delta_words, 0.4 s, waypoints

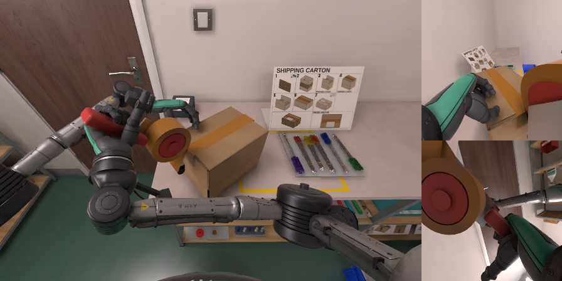R -162 208 316, 27 -49 83, -78 41 48, 45, tips 3 -20 118, 21 42 65, 6 38 66, -6 33 62, -13 27 68. L -68 388 423, 50 80 -33, -80 28 -53, 27, tips 15 -26 124, 21 -68 125, 4 -68 125, -12 -69 122, -28 -71 109. Base. Head 0 45. Camera 1432, 0 72 69, 100 0 0

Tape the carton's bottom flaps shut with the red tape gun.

R right 24 up 56 away 23 tipnear 6 tipleft 6 open 1t500500500i500503497m500500499r498501497l507502494 L left 2 down 9 near 1 tipaway 0 open 14t490513501i500499500m500500500r499501500l500500500 B500500500
